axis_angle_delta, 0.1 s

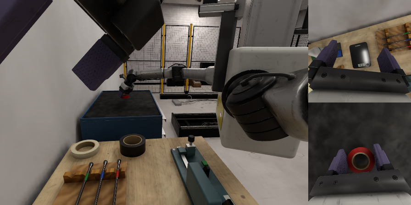R 724 -462 1018, 52 -15 -84, -29 -96 -1, 60. L 286 463 1309, 61 34 -72, 10 -93 -36, 94. Base. Camera 155 578 1315, 28 -91 -30, -95 -30 1

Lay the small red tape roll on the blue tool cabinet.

right position: 0.0 0.0 -2.1; gripper: 5.1
left position: 0.0 0.0 0.0
